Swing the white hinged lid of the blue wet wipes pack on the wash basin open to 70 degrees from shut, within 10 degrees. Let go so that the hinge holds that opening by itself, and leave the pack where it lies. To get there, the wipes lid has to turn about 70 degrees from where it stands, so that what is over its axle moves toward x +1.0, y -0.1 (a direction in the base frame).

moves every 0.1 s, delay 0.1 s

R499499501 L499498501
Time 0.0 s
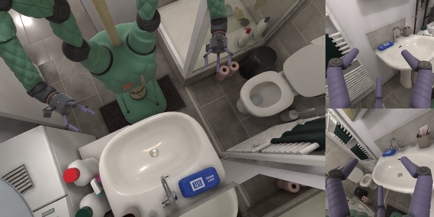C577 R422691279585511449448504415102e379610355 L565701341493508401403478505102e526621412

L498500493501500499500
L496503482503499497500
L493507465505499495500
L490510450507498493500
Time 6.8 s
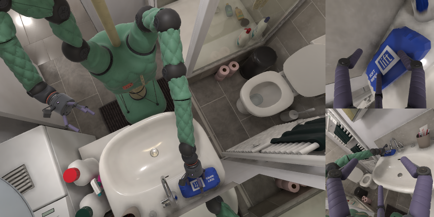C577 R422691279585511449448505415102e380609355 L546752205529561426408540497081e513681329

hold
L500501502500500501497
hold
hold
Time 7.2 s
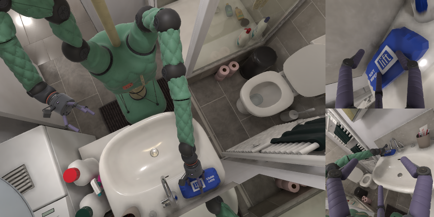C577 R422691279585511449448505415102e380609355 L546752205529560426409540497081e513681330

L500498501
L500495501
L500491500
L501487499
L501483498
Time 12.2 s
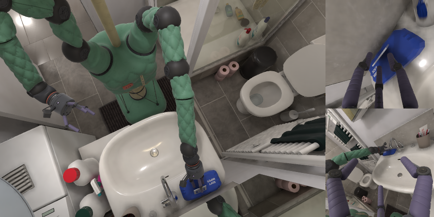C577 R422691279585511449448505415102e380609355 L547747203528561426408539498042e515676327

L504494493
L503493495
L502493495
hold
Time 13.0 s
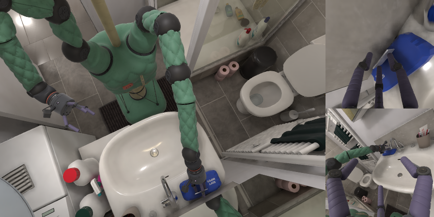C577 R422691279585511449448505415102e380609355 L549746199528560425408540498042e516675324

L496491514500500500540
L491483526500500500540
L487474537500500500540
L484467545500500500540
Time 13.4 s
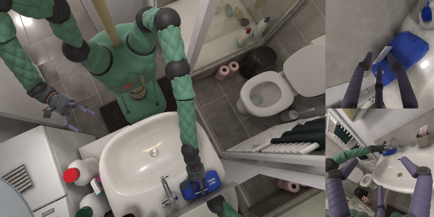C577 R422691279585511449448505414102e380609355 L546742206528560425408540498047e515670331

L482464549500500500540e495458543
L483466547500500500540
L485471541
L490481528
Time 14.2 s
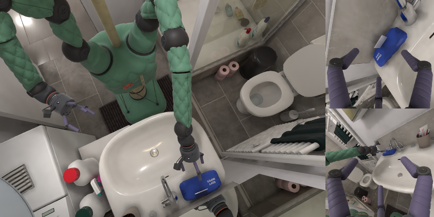C577 R422691279585511449448505415102e380610355 L539729224528560425408540497102e512655349

L500498502
hold
hold
hold
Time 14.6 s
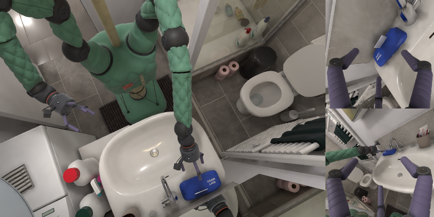C577 R422691279585511449448505415102e380610355 L539728224528560425408540497102e512655349

hold
hold
hold
hold
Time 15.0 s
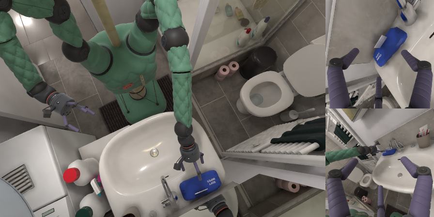C577 R422691279585511449448505415102e380610355 L540729224528560425408540497102e512655349

done
